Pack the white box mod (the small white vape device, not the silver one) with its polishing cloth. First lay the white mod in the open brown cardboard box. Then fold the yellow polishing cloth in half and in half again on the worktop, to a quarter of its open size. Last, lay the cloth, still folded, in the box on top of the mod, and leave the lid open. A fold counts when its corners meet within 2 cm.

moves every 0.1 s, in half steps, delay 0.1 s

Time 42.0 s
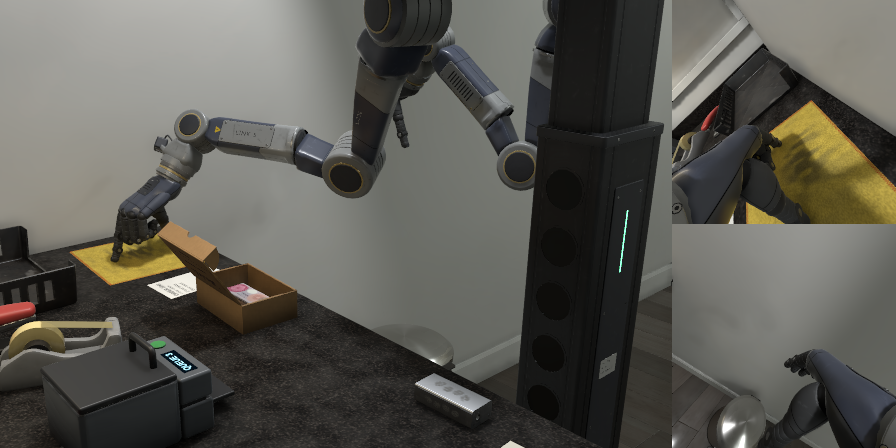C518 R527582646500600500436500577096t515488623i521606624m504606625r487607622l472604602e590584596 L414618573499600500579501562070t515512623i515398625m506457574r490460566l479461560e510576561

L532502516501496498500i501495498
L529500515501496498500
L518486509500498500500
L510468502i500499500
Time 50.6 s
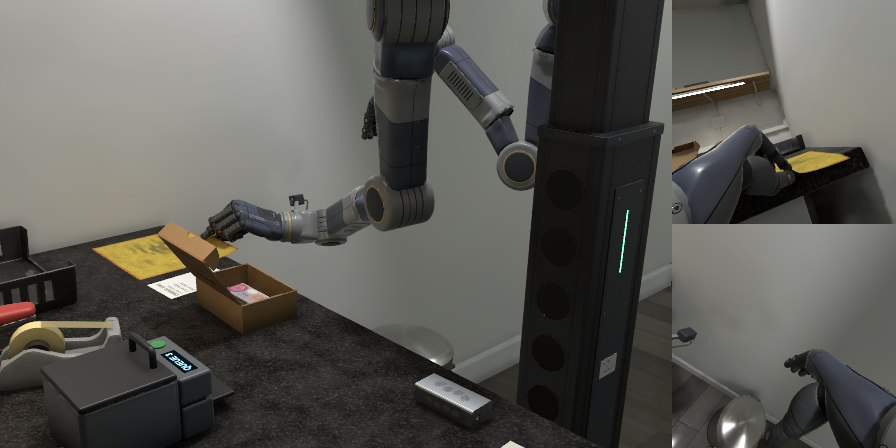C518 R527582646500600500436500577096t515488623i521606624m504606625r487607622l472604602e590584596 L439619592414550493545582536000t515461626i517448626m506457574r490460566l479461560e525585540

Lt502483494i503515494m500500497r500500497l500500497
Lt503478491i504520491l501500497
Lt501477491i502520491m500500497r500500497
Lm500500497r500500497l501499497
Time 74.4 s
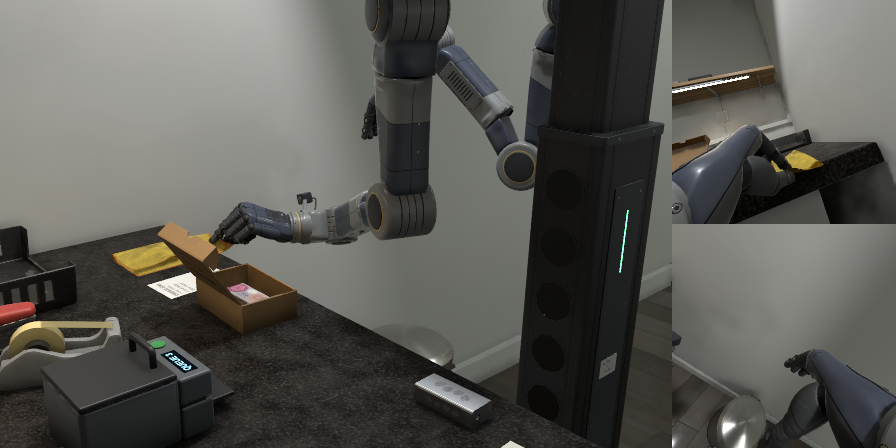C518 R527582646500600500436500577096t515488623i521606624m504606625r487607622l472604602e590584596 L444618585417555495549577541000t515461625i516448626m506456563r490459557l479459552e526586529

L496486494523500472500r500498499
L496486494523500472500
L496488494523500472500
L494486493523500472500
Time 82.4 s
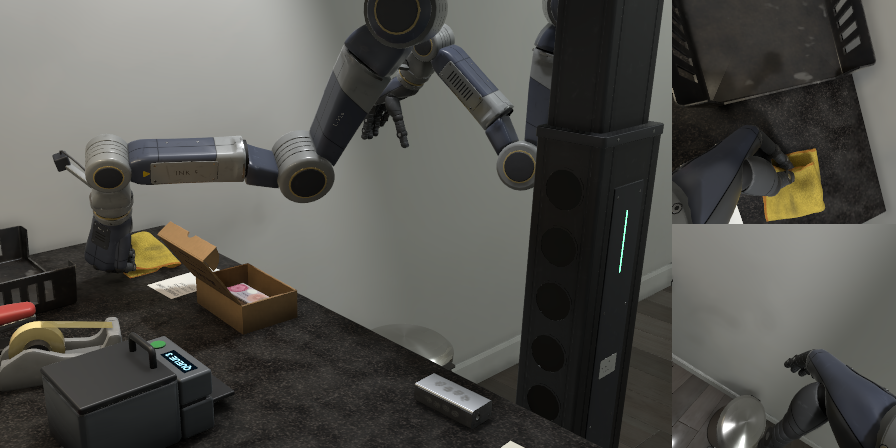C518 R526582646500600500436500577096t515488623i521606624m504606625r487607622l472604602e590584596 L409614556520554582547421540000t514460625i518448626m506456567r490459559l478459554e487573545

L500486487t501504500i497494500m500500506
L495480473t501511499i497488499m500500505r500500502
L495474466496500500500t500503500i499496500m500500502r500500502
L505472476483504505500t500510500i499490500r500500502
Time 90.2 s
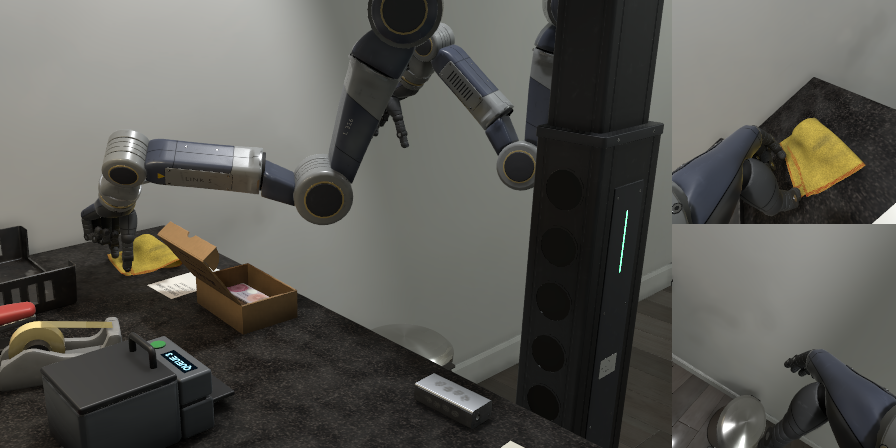C518 R526582646500600500436500577096t515488623i521606624m504606625r487607622l472604602e590584596 L407614554497600504555505417028t515483625i515424626m506456574r490459566l478461560e495579534

L503476499t500502500i500502500
L503482499t501493499i501509499m500500499r500500499l501500499
Lt500495500i500501500m500500501r500500501l501500500
Li500499500m500500501r500500501
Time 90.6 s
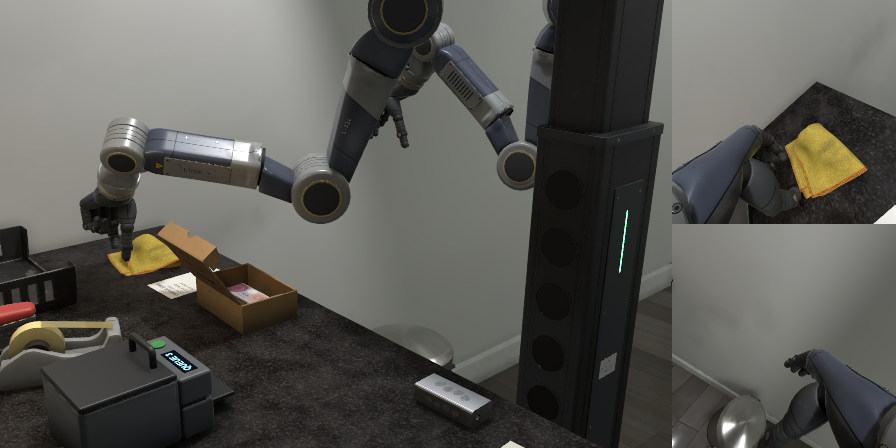C518 R526582646500600500436500577096t515488623i521606624m504606625r487607622l472604602e590584596 L407610554497600504555505417023t515480624i515429625m506456574r490460565l479461559e494578534

hold
hold
L512490507505498504500
L523482517511498506500
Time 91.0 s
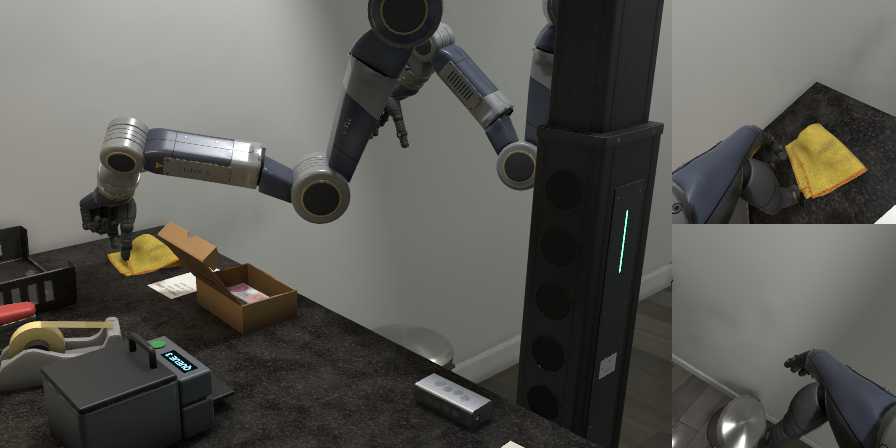C518 R526582646500600500436500577096t515488623i521606624m504606625r487607622l472604602e590584596 L407610555497600504556506417024t515480625i515426626m506456575r490460566l479461560e494578534

L541482532514496509500
L556488544515492512500
L555496542514492509500
L543502533511494506500
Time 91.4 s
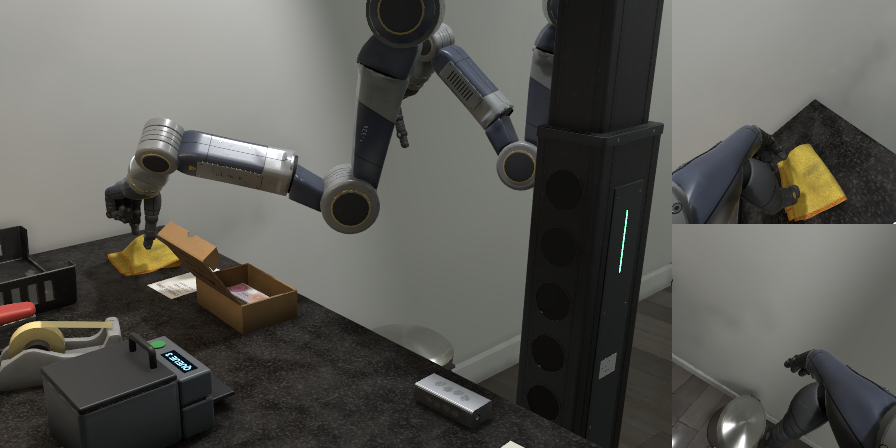C518 R527582646500600500436500577096t515488623i521606624m504606625r487607622l472604602e590584596 L417607564488598515559519421024t515480625i515426626m506456575r490460566l479461560e509584534

L525512520
L506522507
L496522499497500497500
L495514496493500495500
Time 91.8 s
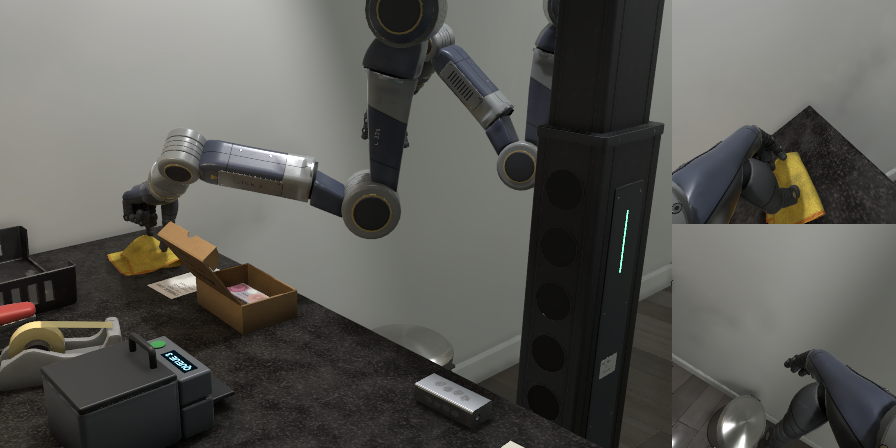C518 R526582646500600500436500577096t515488623i521606624m504606625r487607622l472604602e590584596 L420611566488598516560520423024t515480625i515426626m506456575r490460566l479461560e513585533

L497508497493500495500
L498506499493500495500
L500506500491500495500
L500506500493500495500
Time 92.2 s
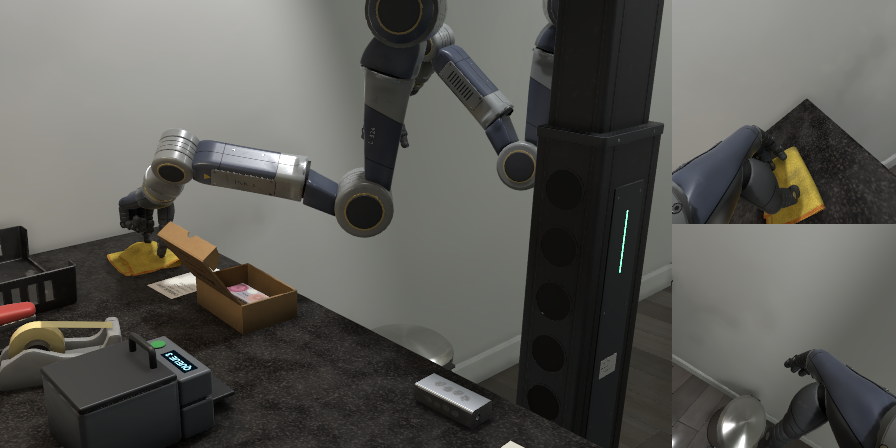C518 R527582646500600500436500577096t515488623i521606624m504606625r487607622l472604602e590584596 L419613566492599510561513422024t515480625i515426626m506456575r490460566l479461560e511584534

L498508499493500495500
L496508499491500495500
L498506499493500495500
L498506499493500495500
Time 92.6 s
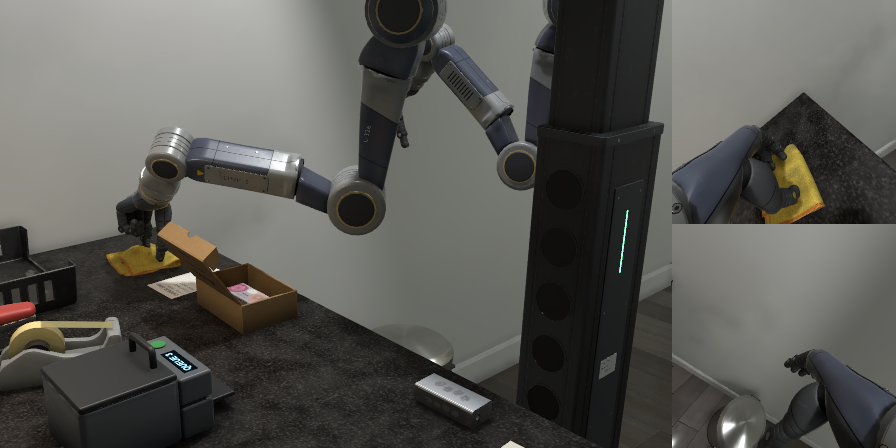C518 R526582646500600500436500577096t515488623i521606624m504606625r487607622l472604602e590584596 L418615565496600505561507421024t515480625i515426625m506456575r490460566l479461560e508583535

L499508497494500493500
L498506499493500495500
L498504499494500498500
L503500499
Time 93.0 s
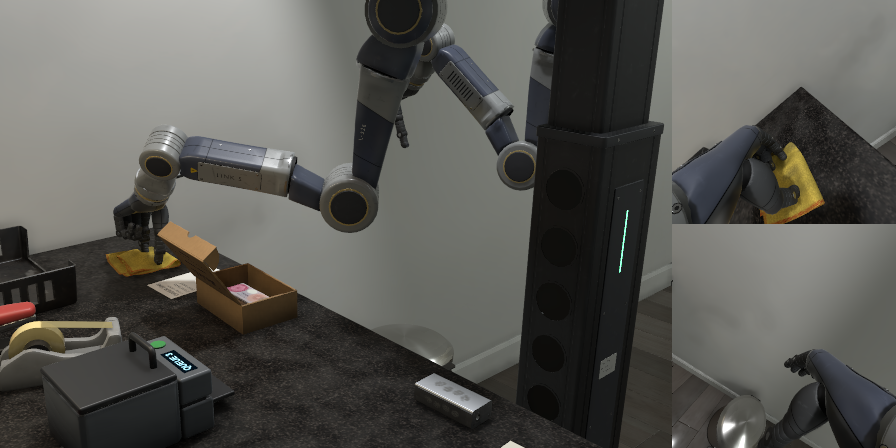C518 R526582646500600500436500577096t515488623i521606624m504606625r487607622l472604602e590584596 L417617565499600500561500421024t515480625i515426625m506456575r490460566l479461560e506583536

L503486499
L503472499
L498460495500494500500
L492454488500488500500
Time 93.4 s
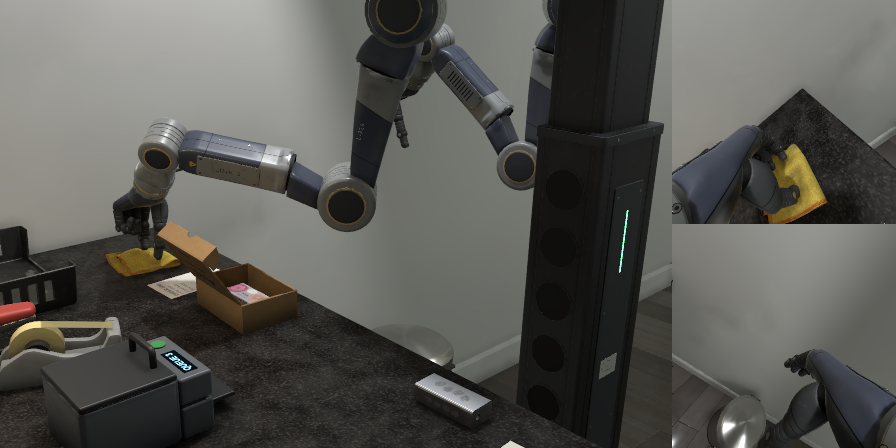C518 R527582646500600500436500577096t515488623i521606624m504606625r487607622l472604602e590584596 L417612564499600500563500422024t515480625i515426625m506456575r490460566l479461560e505582536

L485460484500484500500
L484472481500482500500
L487482484500484500500
L489488490500488500500
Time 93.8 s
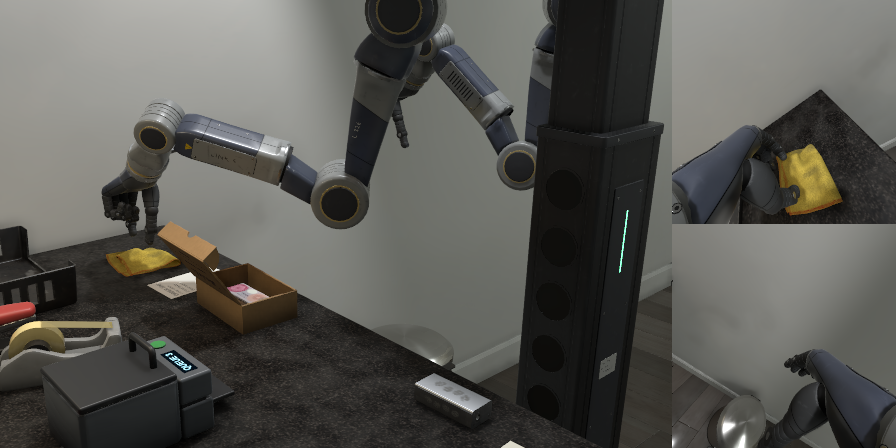C518 R526582646500600500436500577096t515488623i521606624m504606625r487607622l472604602e590584596 L414606561500600500571500429024t515480625i515426625m506456575r490460566l479461560e502582536

L494492493500492500500
hold
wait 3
L504498500
hold
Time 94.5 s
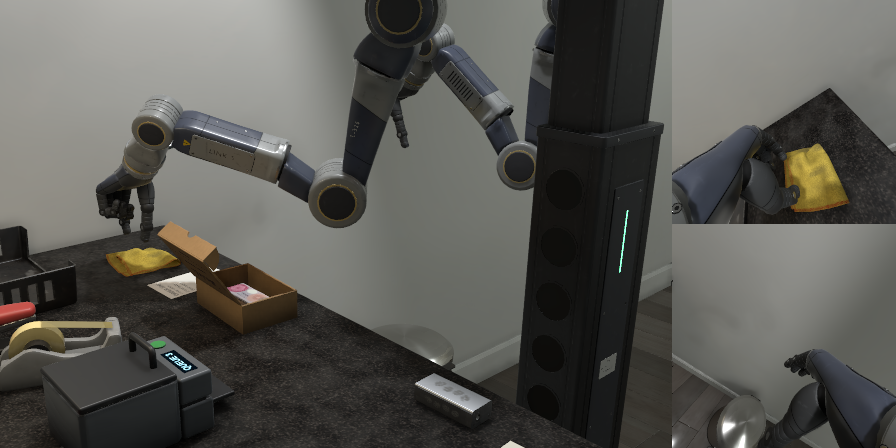C518 R526582646500600500436500577096t515488623i521606624m504606625r487607622l472604602e590584596 L413605560500600500574500433024t515480625i515426625m506456575r490460566l479461560e501581537

L504498501
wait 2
L499508485500504500500t500502500i500499500
L494518470501508503500t500504500i500496500
L492522465503508503500t500506500i500494500
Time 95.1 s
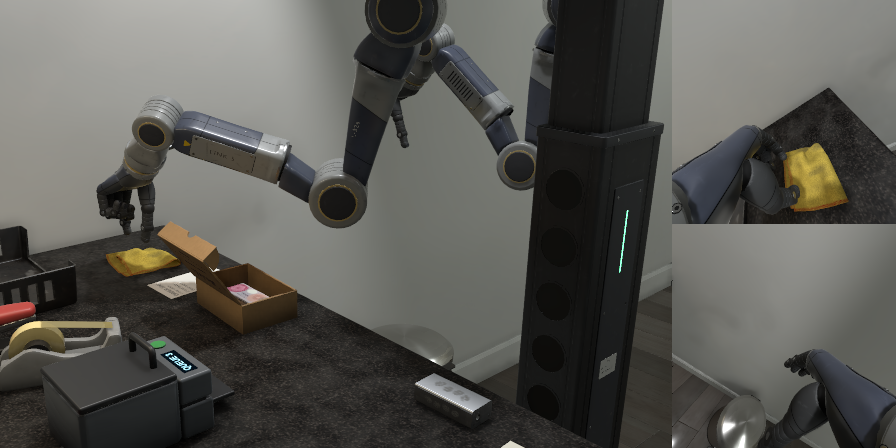C518 R527582646500600500436500577096t515488623i521606624m504606625r487607622l472604602e590584596 L412607558500600500573500431025t515481625i515425626m506456575r490460566l479461560e501581536

L494524466504508501500t500503500i500497500
L496522475t500504500i500497500
L498520489499502502500
L501520496
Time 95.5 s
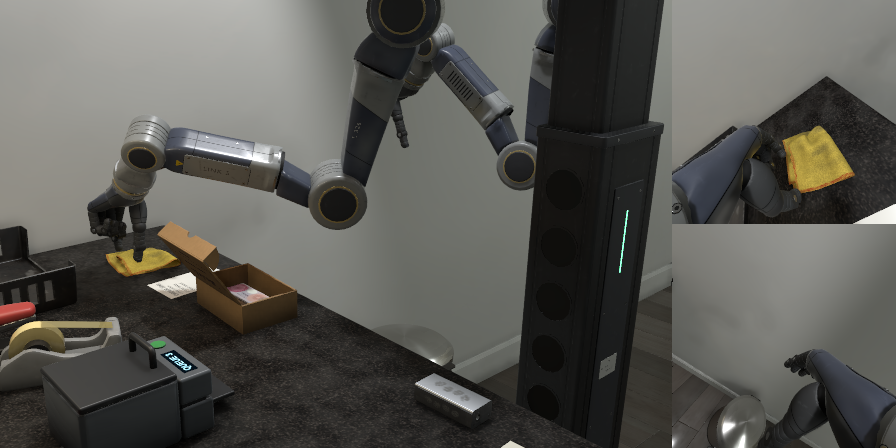C518 R526582646500600500436500577096t515488623i521606624m504606625r487607622l472604602e590584596 L411611552499600502570502428032t515486625i515421625m506456575r490460566l479461560e501581535

L503520499
L503520499
L503516499t500498500i500501500
L502508501t500495500i500504500m500500498r500500498l500500499
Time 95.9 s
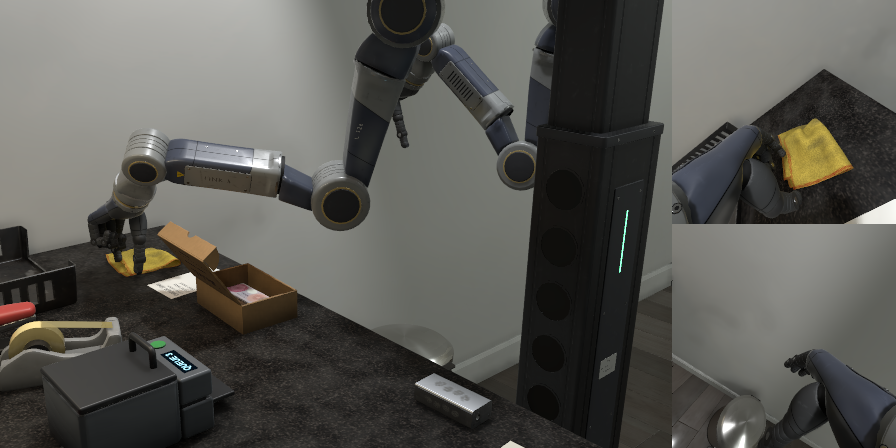C518 R527582646500600500436500577096t515488623i521606624m504606625r487607622l472604602e590584596 L410616552498600501569502428035t515488625i515419625m506456575r490460566l479461560e502582534

L499500504t500497500i500503500m500500499r499500500l500501500
Lt500495500i500503500m500500499r500500499l500500499
L499498504t500495500i500503500m500500498r500500498l500500498
L499498504m500500497r500500497
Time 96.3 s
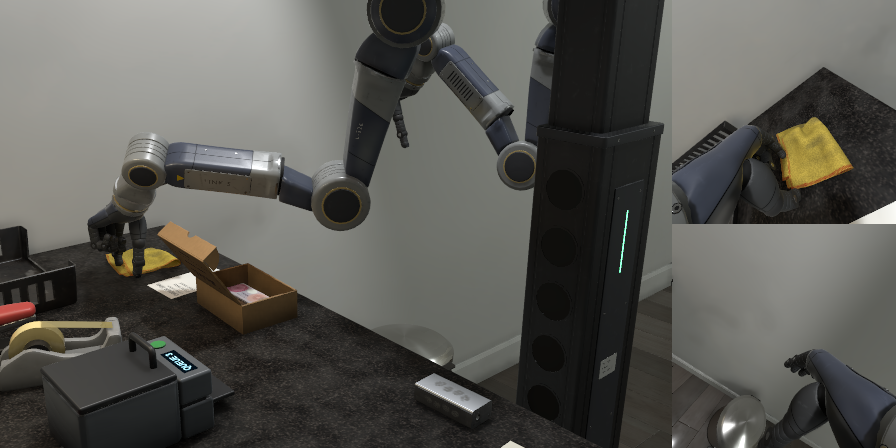C518 R527582646500600500436500577096t515488623i521606624m504606625r487607622l472604602e590584596 L410617552498600501569502428030t515485625i515423626m506456574r490460566l479461559e502581535

Lt500496499i500503499m500500497l500499498
L502500501t500501500i500499500m500500503r500500502l500500502
L502498501i500499500r500500502l500500502
L502492501m500500503r500500502
